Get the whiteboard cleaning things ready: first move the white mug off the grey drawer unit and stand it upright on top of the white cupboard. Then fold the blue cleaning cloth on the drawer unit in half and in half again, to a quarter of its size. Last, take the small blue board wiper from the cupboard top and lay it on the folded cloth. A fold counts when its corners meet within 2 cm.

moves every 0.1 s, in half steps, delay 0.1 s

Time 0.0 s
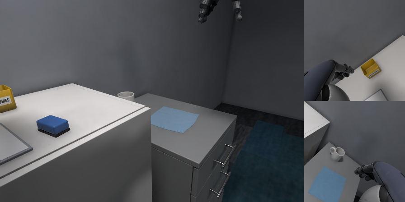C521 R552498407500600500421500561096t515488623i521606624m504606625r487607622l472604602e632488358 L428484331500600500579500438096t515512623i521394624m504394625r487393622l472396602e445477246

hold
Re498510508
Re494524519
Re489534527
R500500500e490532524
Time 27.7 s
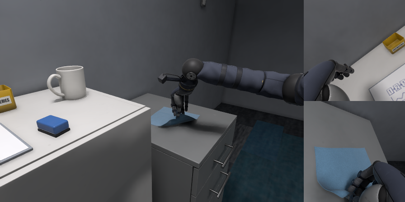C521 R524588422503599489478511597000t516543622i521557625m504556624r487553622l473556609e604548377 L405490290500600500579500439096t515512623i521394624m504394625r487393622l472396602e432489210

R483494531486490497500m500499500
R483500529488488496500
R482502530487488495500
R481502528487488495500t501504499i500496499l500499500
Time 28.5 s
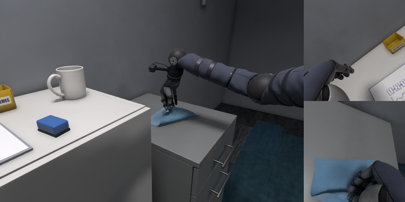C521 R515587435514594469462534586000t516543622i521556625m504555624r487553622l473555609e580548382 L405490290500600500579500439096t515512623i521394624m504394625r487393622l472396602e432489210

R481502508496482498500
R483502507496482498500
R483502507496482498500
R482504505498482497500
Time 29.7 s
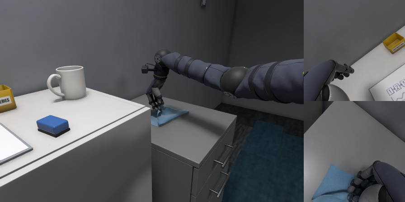C521 R505588437532591472433543561000t516543622i521556625m504555624r487552622l473555609e562544382 L405490290500600500579500439096t515512623i521394624m504394625r487393622l472396602e432489210

R487500495500482500500t500505499i500495498l500499501
R487500495500480500500
R485500496500480500500m500499500r500499500
R485498493500480500500t501506498m500498500l500499500
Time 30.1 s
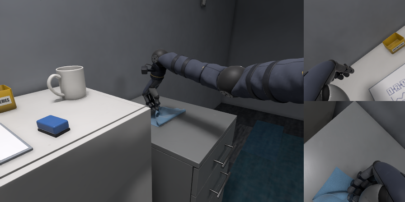C521 R501588436535591477424542549000t515543623i521555625m504555624r487552622l473554610e558542381 L405490290500600500579500439096t515512623i521394624m504394625r487393622l472396602e432489210

R485498493500480500500
R487500492500482500500i499496499r500499500
R487500492500482500500l500499500
R488500494500480500500
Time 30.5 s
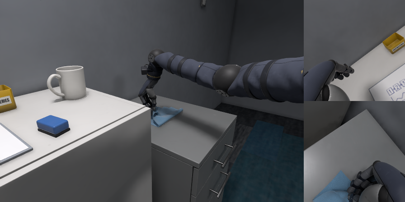C521 R499588435538591482418542539000t515544622i521554625m504554625r487551622l472553610e556542381 L405490290500600500579500439096t515512623i521394624m504394625r487393622l472396602e432489210

R490500492500480500500m501498499
R490500492500482500500
R490500492500482500500
R490500492500480500500
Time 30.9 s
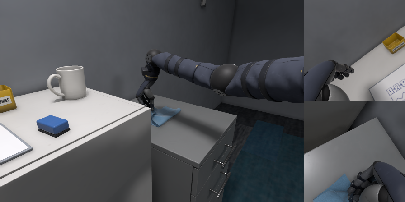C521 R496588434540591488413542526000t515544622i521554625m504554625r487551622l472552610e553541380 L405490290500600500579500439096t515512623i521394624m504394625r487393622l472396602e432489210

R490500492500480500500
R490498492500484500500
R493498493500488500500
hold
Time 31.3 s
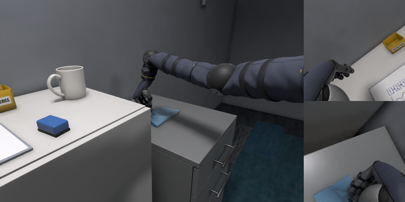C521 R494588433542591494410542514000t516544622i521554625m504554625r487551622l472552610e551541380 L405490290500600500579500439096t515512623i521394624m504394625r487393622l472396602e432489210

R500500500500498500500
hold
R500500500
hold
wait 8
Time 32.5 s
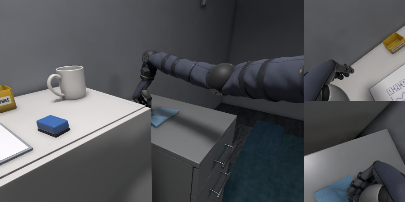C521 R494588432542591495410542511000t516544622i521554625m504554625r487551622l472552610e551541380 L405490290500600500579500439096t515512623i521394624m504394625r487393622l472396602e432489210

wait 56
R496512501500498500500
R490526502500496500500
R487530502500494500500
R487526502500494500500m500498499
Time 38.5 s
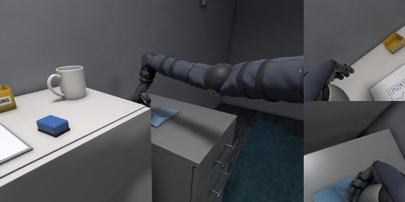C521 R492593433542591496410542509000t516544622i521554625m504554625r487551622l472552610e547541378 L405490290500600500579500439096t515512623i521394624m504394625r487393622l472396602e432489210

R493516500t500501499i500499499m500501499r500503500l500503500
Rt500492501i500505500m500506500r500509500l500505500
Rt500486502i500510501m500509501r500514500l500512500
Rt500487502m500508501l500508500
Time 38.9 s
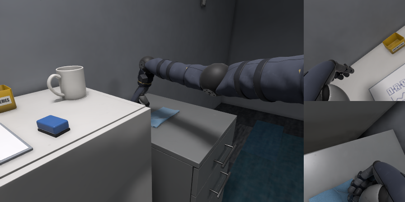C521 R491595433542591497410542507002t515540623i521557625m504558624r487556622l472556610e545540378 L405490290500600500579500439096t515512623i521394624m504394625r487393622l472396602e432489210

Rl500507500
Rl500504500
hold
R500496500
R498484501
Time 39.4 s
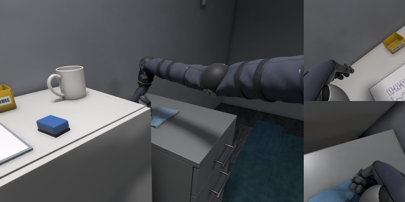C521 R491595433542591496410542508020t515530624i521564626m504564625r487565622l472566610e545540378 L405490290500600500579500439096t515512623i521394624m504394625r487393622l472396602e432489210

R498472501t500504500i500496500m500496500r500496500l500497500
R502468499500500507500t500504499i500497499m500499500r500493500l500494500
R508472497500500514500t501509498i500494498m500498499r500493500l500494500
R515482497500498522500t500501500i500498500m499500500e569526515
